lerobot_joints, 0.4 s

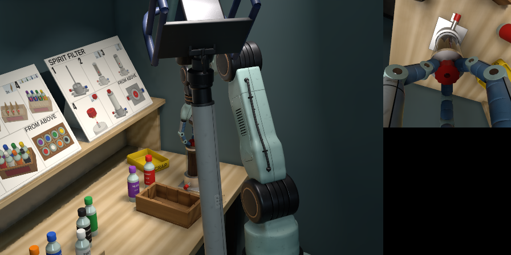R joints 8 13 94 2 64 -35, 463 -67 180, -1 0 -100, 90 44 -1, 26, tips 0 -20 146, 18 10 146, -20 11 146. Torso joints 230. Base. Camera -851 728 871, 79 -47 -38, -52 -86 -1
{"j1.pos": 8.5, "j2.pos": 13.3, "j3.pos": 94.0, "j4.pos": 1.7, "j5.pos": 63.8, "j6.pos": -35.1, "grip.pos": 18, "thumb_x.pos": 0.0, "thumb_y.pos": -20.0, "thumb_z.pos": 145.9, "index_x.pos": 17.6, "index_y.pos": 9.9, "index_z.pos": 146.1, "middle_x.pos": -19.9, "middle_y.pos": 11.2, "middle_z.pos": 145.6, "t1.pos": 230.0, "forward.pos": 0.0, "left.pos": 0.0, "turn_left.pos": 0.0}

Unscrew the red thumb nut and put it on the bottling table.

{"j1.pos": 8.2, "j2.pos": 13.4, "j3.pos": 93.6, "j4.pos": 1.5, "j5.pos": 64.0, "j6.pos": -81.5, "grip.pos": 8, "thumb_x.pos": 0.0, "thumb_y.pos": 9.9, "thumb_z.pos": 127.0, "index_x.pos": -19.5, "index_y.pos": -11.0, "index_z.pos": 116.1, "middle_x.pos": 16.9, "middle_y.pos": -8.0, "middle_z.pos": 117.7, "t1.pos": 230.0, "forward.pos": -0.1, "left.pos": 0.2, "turn_left.pos": 0.0}
